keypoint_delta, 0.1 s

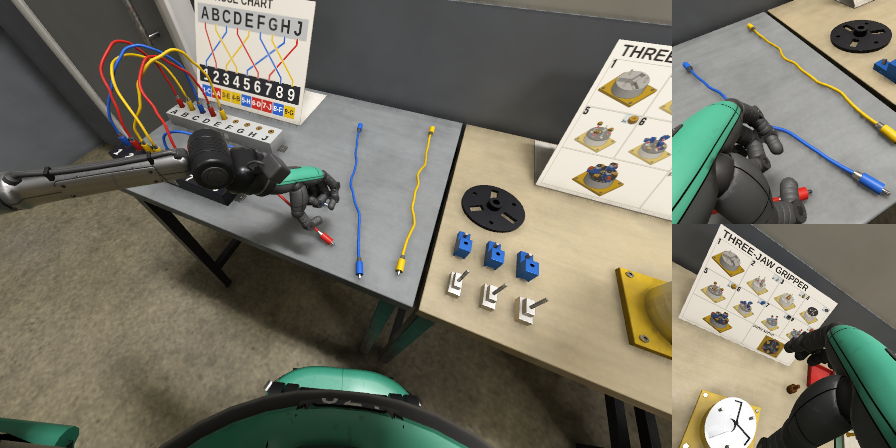R 519 50 127, 0 100 1, 58 -1 82, 96, tips 15 -12 123, 21 106 124, 4 106 125, -13 107 122, -28 104 102. L -22 390 290, 37 89 -26, -57 0 -82, 14, tips 18 -27 107, 17 -68 108, 6 -43 74, -10 -41 66, -22 -39 59. Base. Head 5 48. Camera 472, -1 82 57, 100 1 0

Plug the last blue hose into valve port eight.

R500500500 L516475498477500484489501473t500500500i500500500m500500499r500500500l500500500 B500500500 E500500
